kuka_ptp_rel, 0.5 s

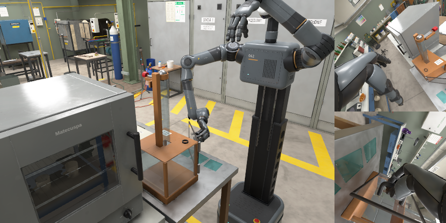R joints 62 59 -125 94 -74 -53 86, 521 -162 991, 93 -8 -36, 9 100 1, 0, tips 17 41 122, 24 54 124, 6 51 123, -13 49 121. L joints 99 48 -40 93 73 -112 58, 569 82 1595, 0 0 -100, -100 0 0, 96, tips 17 13 122, 29 -106 124, 6 -107 125, -18 -107 121. Torso joints 880. Camera 1485 592 1725, -64 -65 -41, -70 71 -3

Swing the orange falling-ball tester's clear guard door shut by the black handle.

R: PTP_REL {A1 5.88, A2 -3.48, A3 -0.08, A4 -24.26, A5 -40.62, A6 -0.09, A7 42.16}
R: SET_thumb({thumb_x 0.7, thumb_y 1.1, thumb_z 0.1})
L: PTP_REL {A1 0.22, A2 -0.10, A3 -0.04, A4 -0.33, A5 0.00, A6 -0.03, A7 -0.15}
SET_torso({t1 -1.4})
